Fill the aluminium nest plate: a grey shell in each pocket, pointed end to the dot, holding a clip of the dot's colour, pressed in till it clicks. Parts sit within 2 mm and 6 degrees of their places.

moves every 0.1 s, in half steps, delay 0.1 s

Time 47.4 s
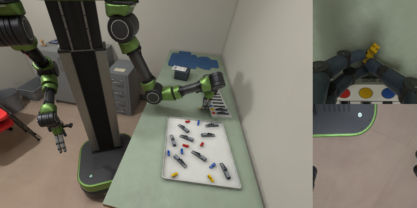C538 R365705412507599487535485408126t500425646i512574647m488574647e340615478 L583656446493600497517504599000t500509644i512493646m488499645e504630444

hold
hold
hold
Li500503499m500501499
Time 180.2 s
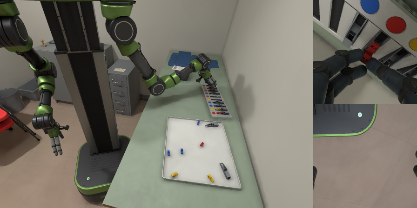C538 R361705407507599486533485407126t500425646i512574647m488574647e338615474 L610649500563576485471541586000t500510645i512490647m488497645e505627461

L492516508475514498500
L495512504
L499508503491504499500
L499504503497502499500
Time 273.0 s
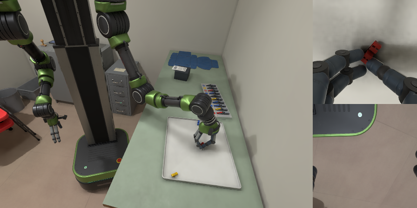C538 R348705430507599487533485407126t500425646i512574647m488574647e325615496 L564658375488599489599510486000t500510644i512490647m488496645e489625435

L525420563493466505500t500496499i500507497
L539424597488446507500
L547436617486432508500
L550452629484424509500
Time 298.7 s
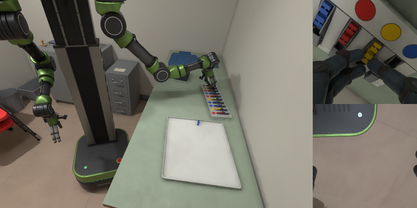C538 R348705430507599487533485407126t500425646i512574647m488574647e326615497 L611653509542591494456526586002t500512645i512491647m488495645e513614479

Lt500501500i500499500m500499500
Lt500502500i500498500m500498500
Lt500504500i500496500m500496500
Lt500505500i500496500m500495500
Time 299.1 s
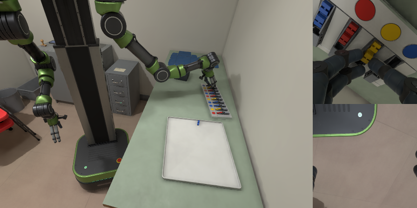C538 R348705430507599487533485407126t500425646i512574647m488574647e326615497 L611653509542591494456526586005t500513646i512489647m488494645e513614479

Lt500503500
Li500498500m500495501
L497496499500502500500m500495501
L497488499505510502500
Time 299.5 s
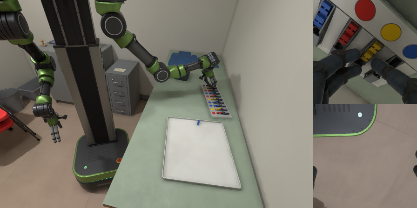C538 R348705430507599487533485407126t500425646i512574647m488574647e326615497 L611653509542591494456526586013t500517646i512485647m488488646e513614479

L496480500509518505500
L493480499515530509500
L488486498520540511500
L487492499523548512500
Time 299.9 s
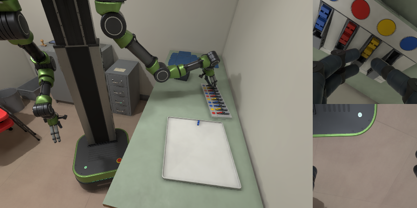C538 R348705430507599487533485407126t500425646i512574647m488574647e326615497 L611651509538592494466520592014t500517646i512485647m488485646e513614479

L487494499523550512500
L487494499523552512500
L488494498523548512500
L491496499517534508500
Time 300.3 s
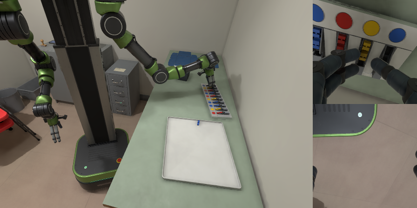C538 R348705430507599487533485407126t500425646i512574647m488574647e326615497 L608650509529596497493505600014t500517646i512485647m488485646e511616477

hold
hold
L497498499
hold
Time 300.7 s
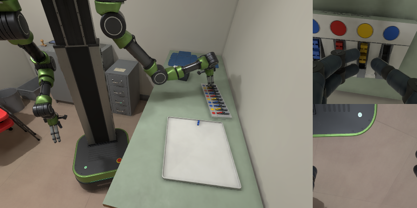C538 R348705430507599487533485407126t500425646i512574647m488574647e326615497 L608650509526596499504500600014t500517646i512485647m488485646e510617476

hold
L498500501t500495500i500506500m500504500
hold
L498508501t500495500i500506500m500505500
L498514501t500494500i500506500m500505500
L497520499t500495500i500506500m500505500
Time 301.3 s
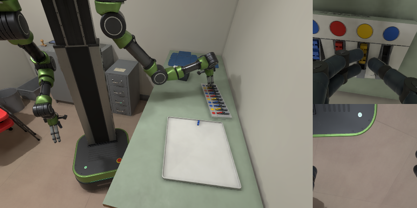C538 R348705430507599487533485407126t500425646i512574647m488574647e326615497 L608651509526596499504500600005t500512646i512490647m488489646e510617476

L497522499t500494500m500505500
L497524499t500498499i500502499m500501500
L497526499t500495498i500504499m500503499
L498526501t500493497i500505498m500504498
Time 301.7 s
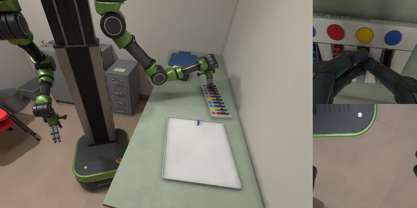C538 R348705430507599487533485407126t500425646i512574647m488574647e326615497 L608653509527596499504500600000t500507646i512496646m488494646e509617476

L498526501m500503499
hold
hold
L499504503
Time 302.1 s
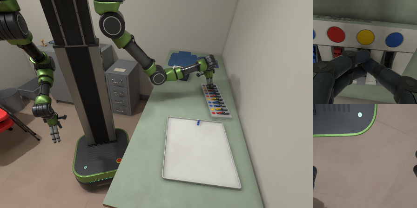C538 R348705430507599487533485407126t500425646i512574647m488574647e325615496 L607654509527596499504500600000t500505645i512498644m488497644e509618476

L499482498499498503500t500499499i500499501m500498501
L492450482499484503500t500506500i500492502m500493502
L484420457499466503500t500511500i500488501m500489501
L472416434499444498500t500510501i500489501
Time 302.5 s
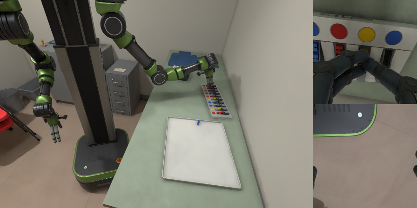C538 R349705430507599486533485407126t500425646i512574647m488574647e325615496 L607650508526597500499500600000t500508645i512494646m488493646e509617476

L464434420498428490500m500494501
L460456411496430465500
L457472408494438440500
L454480413481444425500i500499500
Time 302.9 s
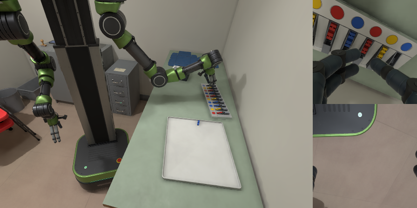C538 R348705430507599487533485407126t500425646i512574647m488574647e326615497 L602640495535593510463504593013t500516646i512485647m488485647e510617470

L456486421466446421500
L461488434449446426500
L468494444437446433500
L475496452428444444500
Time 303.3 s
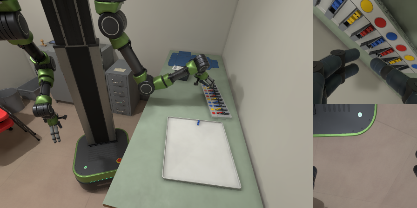C538 R348705430507599487533485407126t500425646i512574647m488574647e326615497 L596637482570571511446542573014t500516646i512485647m488485647e492629465

L478498457423442452500
L480498463417440463500
L481498465414440471500
L483498466412440483500
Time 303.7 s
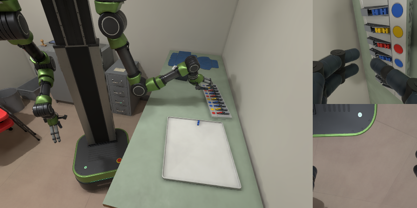C538 R348705430507599487533485407126t500425646i512574647m488574647e325615496 L593636474584554510446580525014t500516646i512485647m488485647e481633465

L484496468410440493500
L484496468410440503500
L486496467410440514500
L485496465412440524500
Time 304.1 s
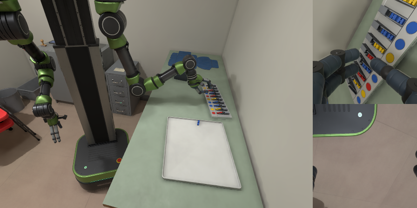C538 R348705430507599487533485407126t500425646i512574647m488574647e325615496 L590636468582556512452579463014t500516646i512485647m488485647e478634466

L484496463416442531500
L485498459419442541500
L482498453423444550500
L479498441432444559500
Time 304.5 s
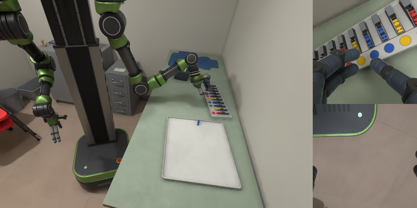C538 R348705430507599487533485407126t500425646i512574647m488574647e325615496 L588636462566575506462541417014t500516646i512485647m488485647e483632468

L475502430444442567500
L469506416463440572500
L463510403483436572500
L461514397501428563500
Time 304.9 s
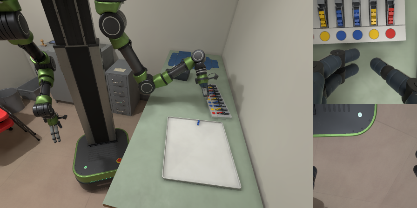C538 R348705430507599486533485407126t500425646i512574647m488574647e325615497 L583638450533595498487502401014t500516646i512485647m488485647e492629467

L460518395512420549500
L459524398512410528500
L459530404509404507500
L461540414507410495500
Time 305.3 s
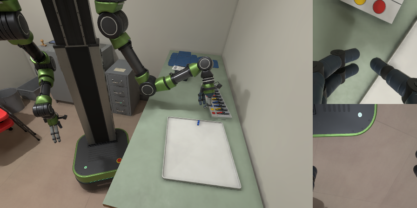C538 R349705430507599487533485407126t500425646i512574647m488574647e326615497 L576641432504599511533509406014t500516646i512485647m488485647e496626458

L466548425505424491500
L475548446504450494500
L485542465503474497500
L491528484
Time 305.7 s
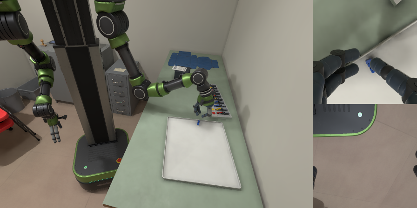C538 R348705430507599487533485407126t500425646i512574647m488574647e325615496 L571649421501599515568510427014t500516646i512485647m488485647e487630453

hold
hold
hold
hold
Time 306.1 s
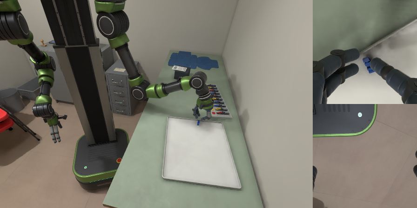C538 R348705430507599487533485407126t500425646i512574647m488574647e325615496 L571652419501599516570510429014t500516646i512485647m488485647e485631452

hold
hold
L499498503
hold
L499498503
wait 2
L491494508498500501500t500508500i500492500m500492500
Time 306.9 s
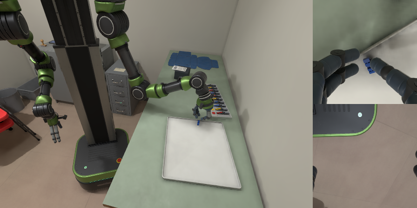C538 R348705430507599487533485407126t500425646i512574647m488574647e325615496 L571652420501599516570510429014t500516646i512485647m488485647e485631452

L483490516496500502500t500517500i500484500m500484500
L472484525495498504500t500523500i500477500m500477500
L467482529493498505500t500526500i500473500m500473500
L462484533494498507500t500527499i500472499m500472499
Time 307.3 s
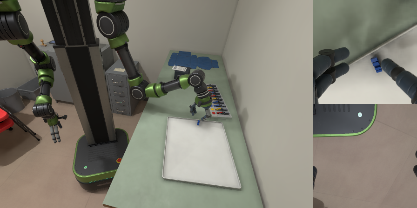C538 R348705430507599487533485407126t500425646i512574647m488574647e325615496 L568650422500599514570510429050t500534646i512467647m488468647e483631454

L460490534494500507500t500527499i500473499m500472499
L460496534494500507500t500527499i500472499m500475499
L462500533494500507500t500517501i500481500m500485501
L465502530494498507500i500489500m500490500
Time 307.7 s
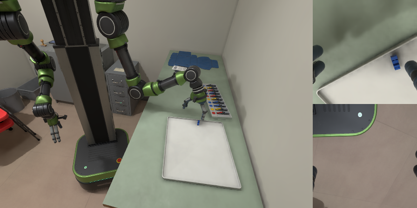C538 R348705430507599487533485407126t500425646i512574647m488574647e325615496 L561649428497599510570509429117t500568646i512433647m488434647e479633457

L472504525496498506500t500505500m500494500
L481512517t500503499i500499500
L491520508499500503500
L496522502
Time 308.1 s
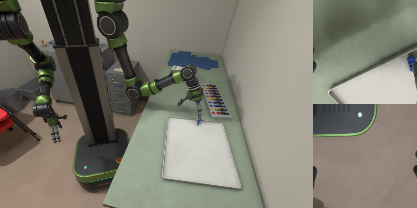C538 R348705430507599487533485407126t500425646i512574647m488574647e325615496 L557650432493599508570510429126t500575646i512426647m488426647e476634459

L498520501
L500514500
L497508499
L495504489
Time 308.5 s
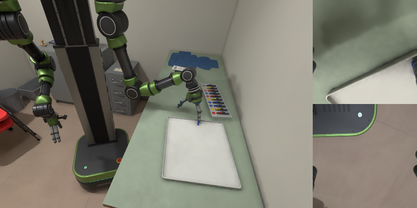C538 R348705430507599487533485407126t500425646i512574647m488574647e325615496 L557654432493599507570510429126t500575645i512426647m488426647e474635460

L491502480
L490500472
L489500468
L489500468t500499501
